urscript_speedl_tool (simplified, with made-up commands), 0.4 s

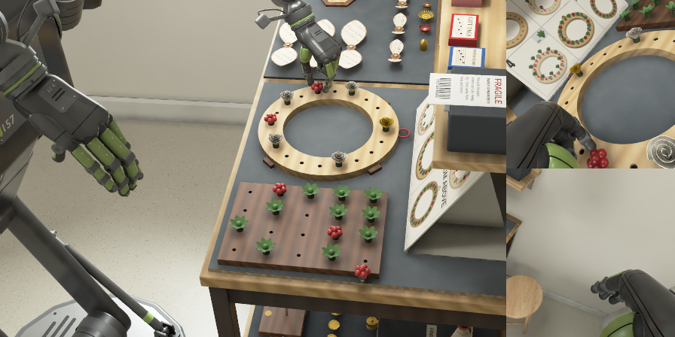R -273 718 804, 0 100 0, 90 0 -43, 96, tips 15 -12 123, 21 106 124, 4 106 125, -13 107 122, -28 104 102. L 40 1169 1528, -5 99 -10, -75 3 66, 16, tips 14 -24 124, 15 -66 125, 6 -44 65, -10 -42 58, -21 -41 53. Base. Camera 1217, -6 68 73, 100 9 0

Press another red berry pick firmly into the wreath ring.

right: speedl(in_tool([0.000, 0.000, 0.000, 0.00, 0.00, 0.00]), a=5)
right: rq_move(0)
right: set_thumb([0.000, 0.000, 0.000])
right: set_index([0.000, 0.000, 0.000])
right: set_middle([0.000, 0.000, 0.000])
right: set_ring([0.000, 0.000, 0.000])
right: set_little([0.000, 0.000, 0.000])
left: speedl(in_tool([0.000, 0.000, 0.000, 0.00, 0.00, 0.00]), a=5)
left: rq_move(176)
left: set_thumb([0.002, 0.014, 0.000])
left: set_index([0.000, -0.026, 0.000])
left: set_middle([0.000, 0.003, 0.020])
left: set_ring([0.001, 0.003, 0.013])
left: set_little([0.000, 0.003, 0.007])
set_base([0.000, 0.000, 0.000])
